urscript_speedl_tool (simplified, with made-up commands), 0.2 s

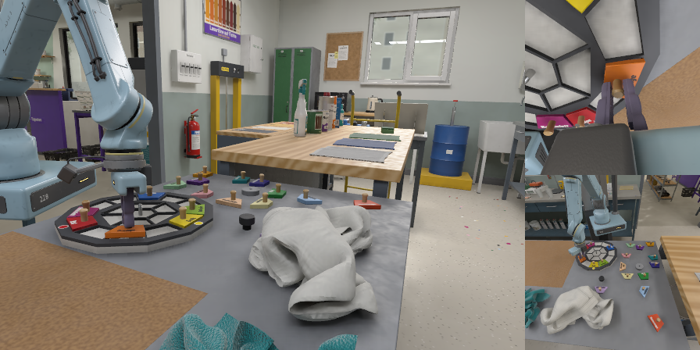R -240 223 578, 3 99 -12, 50 -11 -86, 14. Base. Camera 268, 1 23 97, 100 -3 0

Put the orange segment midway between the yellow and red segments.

speedl(in_tool([0.004, 0.001, 0.004, 0.16, 0.05, 0.00]), a=5)
rq_move(220)
set_base([0.000, 0.000, 0.00])
